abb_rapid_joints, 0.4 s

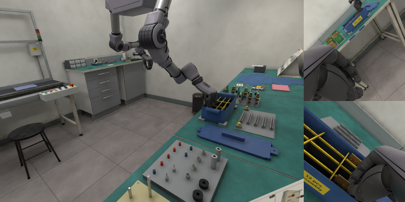R joints -40 0 92 -48 -59 112, 121 -379 80, -1 -5 -100, 11 -99 5, 0, tips 15 42 123, 21 53 125, 5 52 124, -12 43 55, -28 40 51. L joints 8 26 86 68 -96 -95, 408 324 196, 5 -9 -99, 10 99 -9, 8, tips 15 -35 124, 21 -58 125, 5 -58 125, -11 -40 66, -27 -38 59. Torso joints 707. Base. Camera -670 -659 427, 69 62 -36, 65 -76 -6
T_ROB_R: MoveAbsJ [-39.8,0.3,92.1,-47.8,-59.2,111.9], vmax, fine, tool0;
T_ROB_R: g_MoveTo 0.0;
T_ROB_R: Set_thumb [14.8,42.5,123.4];
T_ROB_R: Set_index [20.9,53.1,125.1];
T_ROB_R: Set_middle [5.0,52.4,124.2];
T_ROB_R: Set_ring [-11.8,43.0,55.3];
T_ROB_R: Set_little [-27.7,40.1,50.7];
T_ROB_L: MoveAbsJ [8.0,26.1,85.8,68.3,-95.8,-94.8], vmax, fine, tool0;
T_ROB_L: g_MoveTo 7.9;
T_ROB_L: Set_thumb [15.0,-35.4,124.2];
T_ROB_L: Set_index [21.5,-58.5,125.0];
T_ROB_L: Set_middle [5.0,-58.3,125.4];
T_ROB_L: Set_ring [-11.3,-40.1,65.6];
T_ROB_L: Set_little [-27.1,-37.6,59.2];
Set_torso [707.5];
Set_base [0.0,0.0,0.0];

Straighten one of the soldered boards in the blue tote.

T_ROB_R: MoveAbsJ [-39.6,0.6,91.6,-47.6,-58.9,112.2], vmax, fine, tool0;
T_ROB_R: Set_thumb [14.8,41.5,123.4];
T_ROB_R: Set_index [21.0,52.1,125.1];
T_ROB_R: Set_middle [5.0,51.4,124.2];
T_ROB_R: Set_ring [-11.6,42.2,55.8];
T_ROB_R: Set_little [-27.5,40.2,50.7];
T_ROB_L: MoveAbsJ [8.0,26.2,85.8,68.3,-95.8,-94.8], vmax, fine, tool0;
T_ROB_L: g_MoveTo 8.0;
T_ROB_L: Set_thumb [14.7,-35.9,124.2];
T_ROB_L: Set_index [21.3,-58.5,125.0];
T_ROB_L: Set_middle [5.0,-58.4,125.4];
T_ROB_L: Set_ring [-11.4,-40.1,65.7];
T_ROB_L: Set_little [-27.6,-37.5,58.8];
